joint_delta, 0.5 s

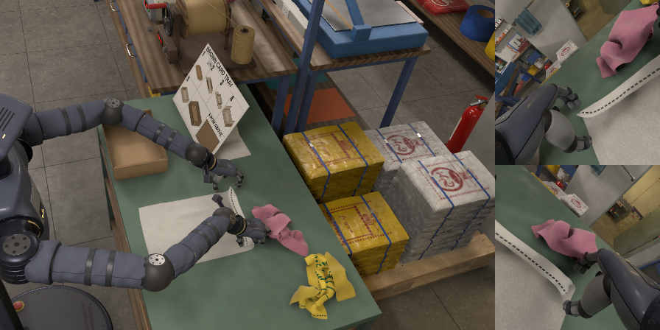R joints 85 25 -102 62 59 -44 52, 748 -161 875, 10 -1 -100, 99 7 9, 61, tips 15 9 124, 24 84 125, 6 85 125, -10 40 66, -21 39 59. L joints 86 16 -103 58 58 -46 57, 748 85 874, 10 0 -100, -99 8 -10, 60, tips 15 -9 124, 24 -84 126, 6 -84 125, -10 -40 66, -21 -39 60. Torso joints 664. Base. Camera 226 -1037 2270, 33 62 -72, 93 -36 11

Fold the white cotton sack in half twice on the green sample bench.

R502520498545442504557500t500500500i500500500m500500500r500500499l500500500 L505516495541453500550501t500500500i500500500m500500500r500500500l501500499
